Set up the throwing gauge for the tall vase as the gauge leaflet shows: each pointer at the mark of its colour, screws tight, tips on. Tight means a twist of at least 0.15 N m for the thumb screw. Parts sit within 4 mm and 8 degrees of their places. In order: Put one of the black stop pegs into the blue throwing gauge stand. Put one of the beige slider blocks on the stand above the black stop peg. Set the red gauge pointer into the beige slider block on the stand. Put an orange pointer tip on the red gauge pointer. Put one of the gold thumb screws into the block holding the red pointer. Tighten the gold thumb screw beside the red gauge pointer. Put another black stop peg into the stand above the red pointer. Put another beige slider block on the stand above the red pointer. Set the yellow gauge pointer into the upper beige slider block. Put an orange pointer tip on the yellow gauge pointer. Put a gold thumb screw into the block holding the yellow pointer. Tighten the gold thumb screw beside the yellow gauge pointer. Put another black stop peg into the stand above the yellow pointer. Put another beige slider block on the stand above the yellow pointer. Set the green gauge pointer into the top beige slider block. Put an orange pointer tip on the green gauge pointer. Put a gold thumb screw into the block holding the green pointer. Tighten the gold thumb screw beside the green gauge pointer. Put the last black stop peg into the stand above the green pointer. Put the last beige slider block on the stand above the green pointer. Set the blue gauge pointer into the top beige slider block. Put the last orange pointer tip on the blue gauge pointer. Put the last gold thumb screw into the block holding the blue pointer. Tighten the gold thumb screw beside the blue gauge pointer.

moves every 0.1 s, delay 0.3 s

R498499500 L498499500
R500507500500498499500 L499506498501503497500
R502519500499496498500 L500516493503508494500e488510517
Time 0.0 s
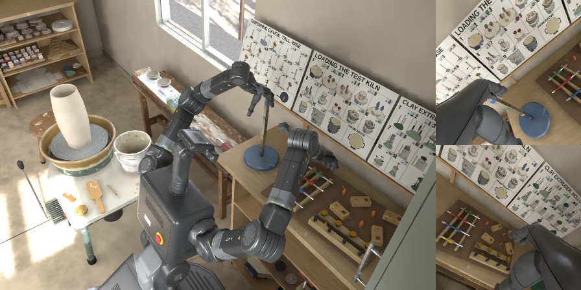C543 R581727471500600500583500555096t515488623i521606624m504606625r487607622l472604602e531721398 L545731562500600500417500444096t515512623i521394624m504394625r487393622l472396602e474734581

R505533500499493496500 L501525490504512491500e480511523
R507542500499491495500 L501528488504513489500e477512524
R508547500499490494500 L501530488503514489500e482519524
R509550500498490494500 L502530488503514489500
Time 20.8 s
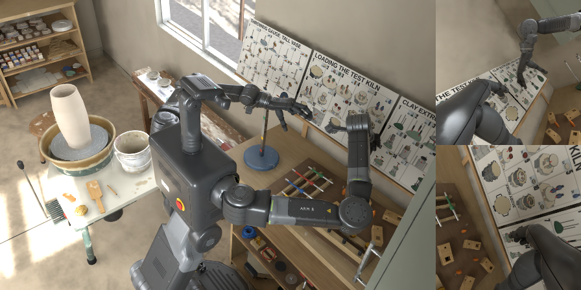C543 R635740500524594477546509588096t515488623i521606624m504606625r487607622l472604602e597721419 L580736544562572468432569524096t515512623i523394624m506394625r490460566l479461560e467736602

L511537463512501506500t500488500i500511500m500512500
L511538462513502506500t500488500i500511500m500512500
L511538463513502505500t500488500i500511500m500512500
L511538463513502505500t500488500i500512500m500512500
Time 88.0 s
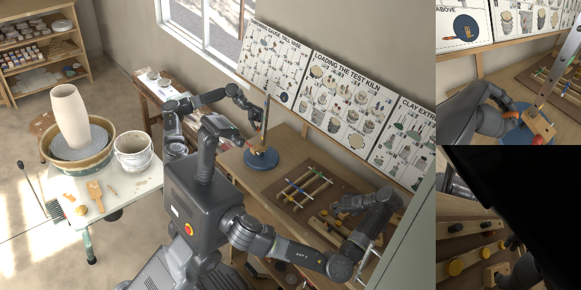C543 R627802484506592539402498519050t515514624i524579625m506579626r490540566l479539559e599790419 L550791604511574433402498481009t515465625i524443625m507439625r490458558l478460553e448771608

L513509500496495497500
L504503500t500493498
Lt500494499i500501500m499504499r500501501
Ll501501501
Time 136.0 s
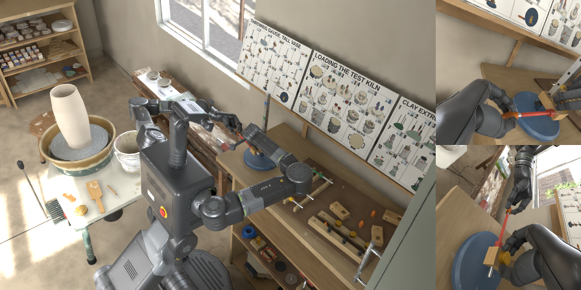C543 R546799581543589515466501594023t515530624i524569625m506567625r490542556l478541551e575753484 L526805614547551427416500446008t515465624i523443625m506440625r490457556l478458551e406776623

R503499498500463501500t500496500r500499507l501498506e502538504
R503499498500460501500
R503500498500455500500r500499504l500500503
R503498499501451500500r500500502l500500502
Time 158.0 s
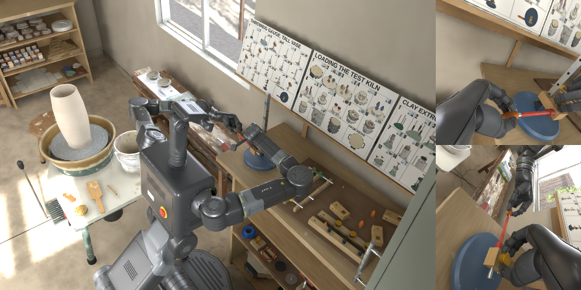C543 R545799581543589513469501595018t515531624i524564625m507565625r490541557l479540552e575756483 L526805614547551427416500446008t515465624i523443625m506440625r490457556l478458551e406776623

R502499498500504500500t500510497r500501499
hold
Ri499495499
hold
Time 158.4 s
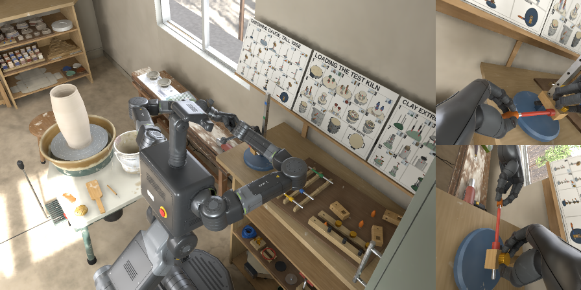C543 R545799581546589502498499600018t516531624i524564625m507565625r490542556l478542551e572754492 L526805614547551427416500446008t516464624i523443625m506440626r490457556l478458551e406776623

Rt500507498i499496499m499496498
R502499499500497500500t500502500i500499500m500498500
R502499498500491500500t500499500i500501500m500501500
R502500496500476500500t500499500i500502500
R502500495500460500500t499499500i500502500m500502500
R502499495500455500500t499498500i500502500m500503500e513505468
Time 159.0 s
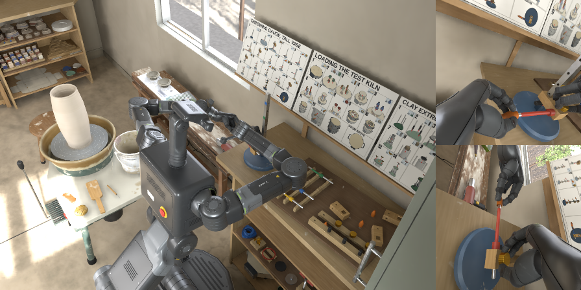C543 R545799581546589502497500600019t516531624i524564625m506565625r490543556l478542550e572754492 L526805614547551427416500446008t516464624i523443625m506440626r490457556l478458551e406776623

R501498496500457501500m500502500e509503475
R501498497500460501500
R501498497501460501500i499499499
R502498498501460501500i499498499e500539505
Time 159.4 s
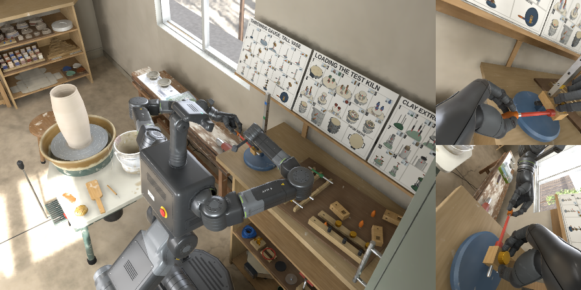C543 R546799581541589521453501588024t516529624i524569625m506567625r490543556l478542550e576757481 L526805614547551427416500446008t515464624i523443625m506440626r490457556l478458551e406776623

R503498497500457501500i500496499
R503499498500453501500t500499500r500499502l500499502
R503498499500451501500t500498500i500499500r500498504l501498502
R502499500500450501500t499500500i500502500r500498509l501498506e479499544
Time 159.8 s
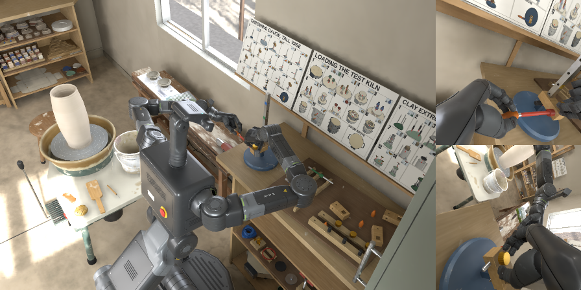C543 R546799581524589539414501551026t515528624i523569625m506568625r490543556l478542550e578765478 L526805614547551427416500446008t515464624i523443625m506440626r490457556l478458551e406776623

R501498500500462501500t500504500r500499508l501499508
R500497499501479501500
R500499498500491500500t500504500i500502500l500500503
Rt500504500m500501500
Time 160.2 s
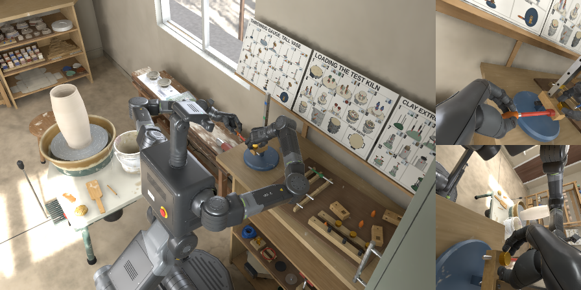C543 R547799580494589545401501485027t515526624i524568625m506568625r490541561l479539554e572771492 L526805614547551427416500446008t516464624i523443625m506440626r490457556l478458551e406776623

R500498499500501499500t500501500m500499500
R499498499500505500500t501505498i500498500m500497499r500500499l500500499
R498499499500517500500t501509497i499495500m500495499r500500497l501500497
R497499498500531500500t501510497m500496499e516502469
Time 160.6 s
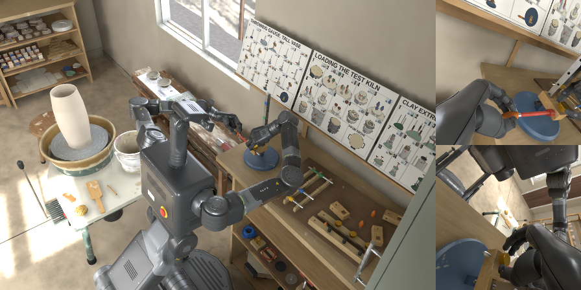C543 R547799580484589543406500465025t515530624i524571625m506568625r490540566l479539560e569770498 L526805614547551427416500446008t515464624i523443625m506440626r490457556l478458551e406776623

R496499497500540500500i500496500m500496499r500500497l501500497
R496498497501543500500r500500497
R496498498501543500500t502509498i500497499m500495499l500500498e512488470
R496498499501543501500r500500497l500500498e508479478
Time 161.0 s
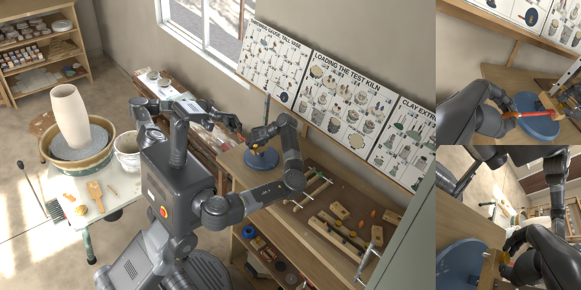C543 R547799581492589544402500480020t515532624i523568625m506566625r490540564l479539558e572771491 L526805614547551427416500446008t515464624i523443625m506440626r490457556l478458551e406776623

R496498500501542501500t502510497l500501498
R496498500501540500500m499495498r500501497l500501498e500481498
R497499501501540500500l500501498e497491509
R497498502501542500500
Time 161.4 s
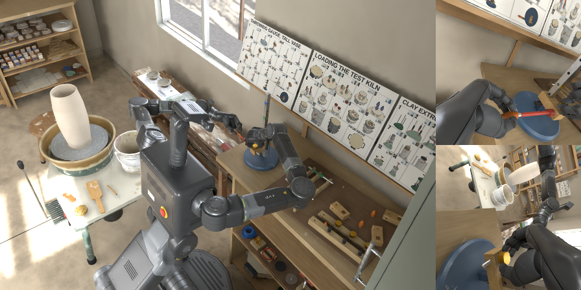C543 R546799581522589540411501546019t515532624i524567625m507566625r490540560l479539555e577766479 L526805614547551427416500446008t516464624i523443625m506440626r490457556l478458551e406776623

R498498502501543500500t503510498i499497500r500501498l500501499
R498498502501543500500
R498498502501536499500
R498498501501522499500t505510497i499496499m500498500r499502499l500501499
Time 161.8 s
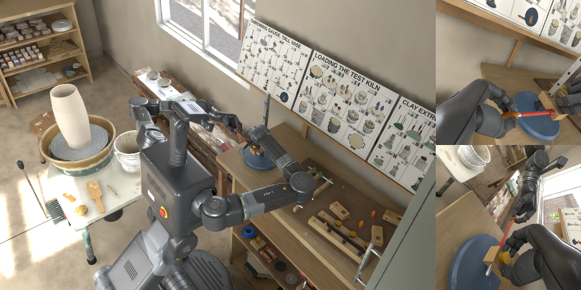C543 R546799581538589525444501583018t514533624i524567625m506565624r490541558l479540552e577760481 L526805614547551427416500446008t516464624i523443625m506440626r490457556l478458551e406776623

R498498499500511499500
Rt506511497
R497498499500501500500 Lt498490497m500507496
Rt506510497i499495499 Lt498489497i500503499
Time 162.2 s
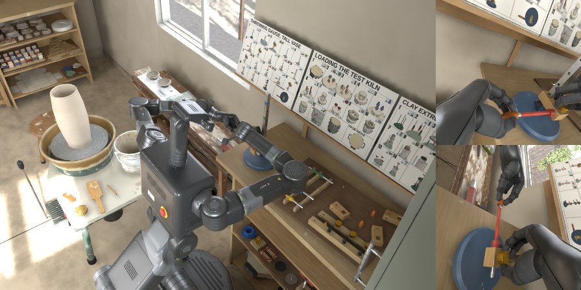C543 R546799581545589502496500600017t513533624i523567625m506562624r490542556l478542551e572757491 L526806614547551427416500446008t515464624i523443625m506440626r490457556l478458551e406776623

Li500504499
R498498499500499500500t505507498i500496499 Lt499489497m500508497
R498498499500497500500t502503500i500499500m500499500
R497498498500492500500t500499500i500501500m500501500
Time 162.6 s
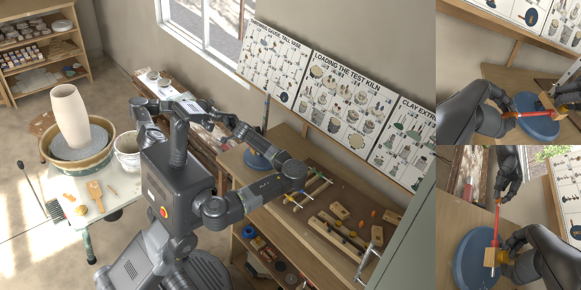C543 R546799581546589500500500600016t513533624i523567625m506562624r490543556l478542551e572757492 L526805614547551427416500446008t515464624i523443625m506440625r490457556l478458551e406776623

R498499497501478501500t500499500i500502500m500502500 Lt499491497i499502499m500508497
R499499495502464502500t500499500i500502500m500503500 Lt499492497i499501499m500507497
R502500494502458502500t501499499i500503500m500503500
R502500495502459503500t501498499m500503500e510507472 Lt499492498
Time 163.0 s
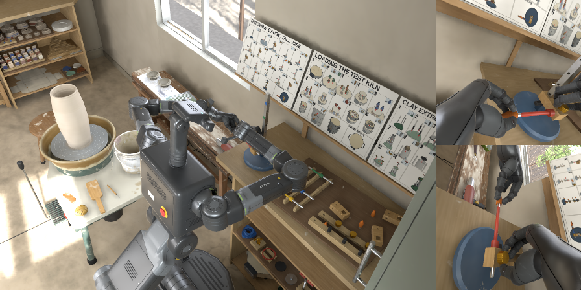C543 R546799581546589502495500600018t513532625i523568625m506562624r490543556l478542551e572757491 L526805614547551427416500446007t515464625i524444625m506439625r490457556l478458551e406776623

R503499497502461503500i500501500e506506481
R503498498502462503500t500499500i500498500
R503499498502467504500t502503501i500497500m501497501r500497511l501497509e500527500
R502499499502477505500t502503501i500496500
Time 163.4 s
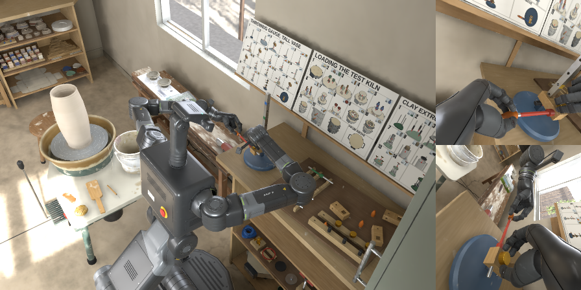C543 R546799580535590527445497583024t513530624i523571625m506567625r490543556l478542551e577762479 L526805614547551427416500446008t515464624i523443625m506440625r490457556l478458551e406776623

R501499499501488504500t502503500i500496500m500496500
Rt501499500i500496500m499500500
Ri500496500m500501500
R499499498501503500500t500504499i500499500m500498499
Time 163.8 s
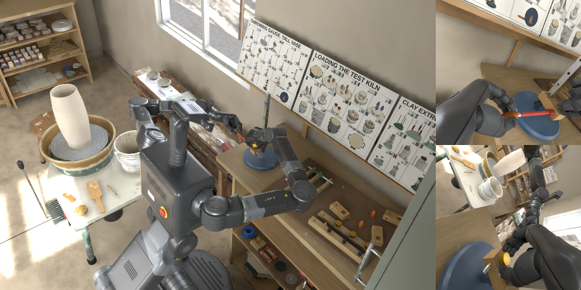C543 R546799581515590541415491551022t514530625i523568625m506566625r490540564l479539558e578769477 L526805614547551427416500446008t515464625i523443625m506440625r490457556l478458551e406776623

R499500499500511500500t502518495i499495498m500492497r500500498l500500498
R499500499500523500500t502523492i499492497m500489496r500500497l501500497
R498499499500532500500t503522492i499491497e502485495
R497500500500536499500t504524491i499489497m499488496r500500497l501501497e499502505
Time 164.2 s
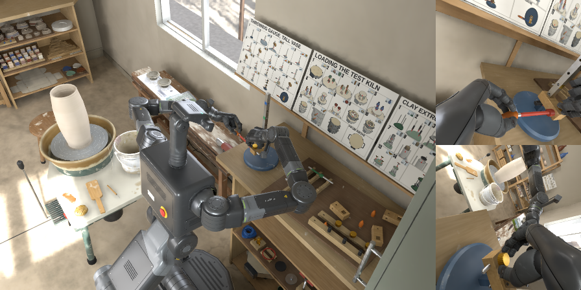C543 R546799581512590541413490548022t515529625i524565625m506566625r490540566l479539560e578771477 L526805614547551427416500446008t515464625i523443625m506440625r490457556l478458551e406776623

R496500501500541500500t505524491i498489497m499488495r500500497e493524520
R497499502501546500500t506527489i498488496m499486494l500500498e487532533
R499498502501539500500t507531487i498487496m500486494r500500497l500500498
R499498501501525500500t508532486m500486494l500500498
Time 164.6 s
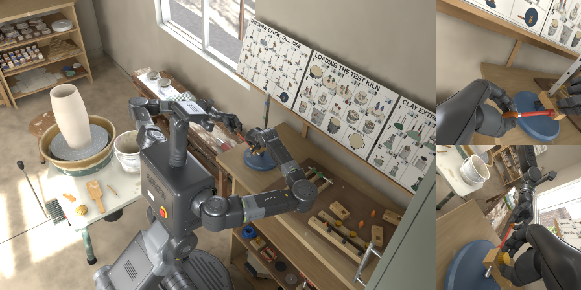C543 R546799581528590533439490579017t513532624i524564625m506564625r490540563l479540556e578767476 L526805614547551427416500446008t515464625i523443625m506440625r490457556l478458551e406776623

R500498499500511500500t509532485r500501497l500501498
Rt510533485l500501498
hold
R500499499500501499500t511532485r500501498l500501499
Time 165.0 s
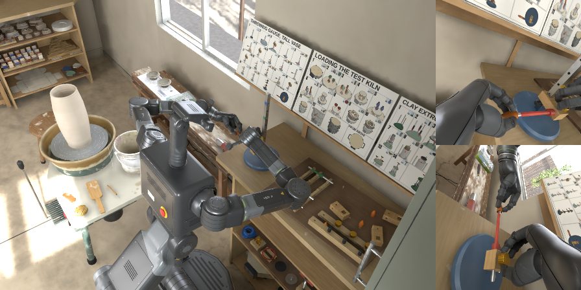C543 R545799581540590517484489598016t511532624i525562624m506563624r490540559l479540553e574775486 L526805614547551427416500446008t515464625i523443625m506439625r490457556l478458551e406776623

hold
hold
R500499498500498500500t508524491i497491497m499490496r500501500 Lt500490497i500503500
R500499498500493500500t502507498i499497499m500497499r500500501 Lt500489496m500508496
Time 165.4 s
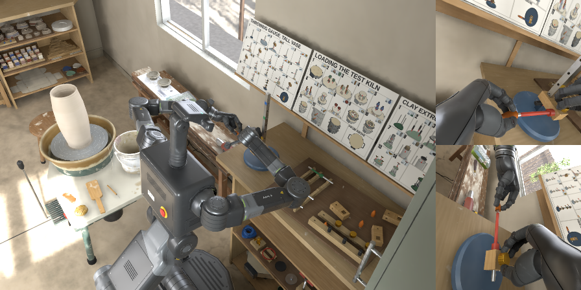C543 R546799581541590516487489599016t511532624i525562624m507563625r490541557l478541552e574775487 L526805614547551427416500446008t515464625i523443625m506439625r490457556l478458551e406776623

R501500497499480500500t500499500i500501500m500501500 Lt499492497i500502499m500507497
R502500496499469500500t500499500m500501500r500499500
R502499496500463500500t500499500i500502500m500502500
R503499496500461500500t500498500i500502500m500502500 Li499501500m500506498
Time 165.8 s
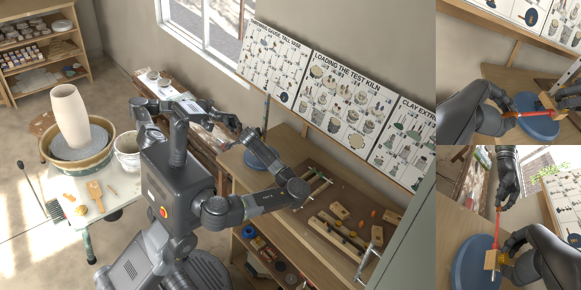C543 R545799581540590517485489598016t512532624i525563625m506563625r490542556l478542551e575775486 L526805614547551427416500446008t515464625i524443625m506439625r490457556l478458551e406776623

R503499497500460500500t500494500i500505500m500505500r500500502l500499501
R503498498500463501500t503503500i499502500m500501500r500499509l501497508
R501498499501474501500t503506500i499501500m500501500r500499509
R500498499501485501500t502506500i499501500
